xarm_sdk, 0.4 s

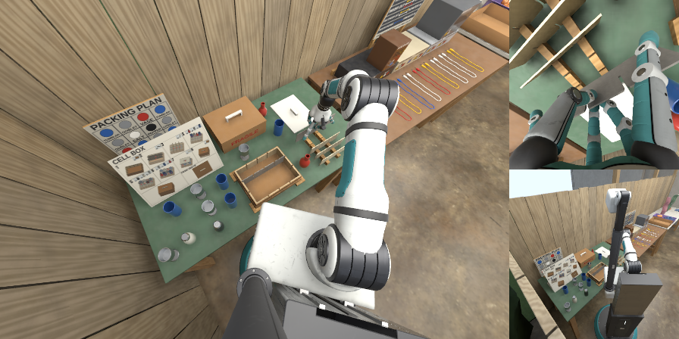R 719 42 118, 0 0 -100, 69 72 0, 0, tips 0 -5 145, 97 -31 142, 6 8 148, -6 8 148, -100 -32 140. Base. Camera 4 202 965, 41 10 -90, 24 -97 0
arm.set_servo_cartesian([719.1, 42.0, 118.3, 179.9, 0.0, 136.5])
arm.set_gripper_position(1)
arm.move_thumb(0.0, -5.1, 144.9)
arm.move_index(96.8, -31.4, 142.1)
arm.move_middle(5.8, 7.6, 147.7)
arm.move_ring(-5.7, 7.6, 147.6)
arm.move_little(-99.9, -32.2, 140.0)
base.move(0.0, 0.0, 0.0)

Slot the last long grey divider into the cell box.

arm.set_servo_cartesian([668.3, 77.3, 157.1, 180.0, -0.1, 136.5])
arm.set_gripper_position(52)
arm.move_thumb(0.0, 12.6, 132.7)
arm.move_index(99.3, -32.3, 140.4)
arm.move_middle(-7.1, -10.8, 132.7)
arm.move_ring(7.2, -10.8, 132.7)
arm.move_little(-99.7, -32.2, 140.5)
